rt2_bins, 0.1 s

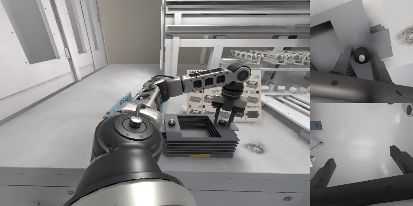R 160 -554 1023, 0 0 -100, 0 100 0, 110. L 441 447 940, 0 0 -100, 71 -71 0, 40. Base. Head 77 28. Camera 61 89 1260, 20 86 -47, 97 -23 0

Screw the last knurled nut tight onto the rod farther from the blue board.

0 128 128 128 128 128 128 0 128 128 127 128 127 173 163 128 128 128 128 128
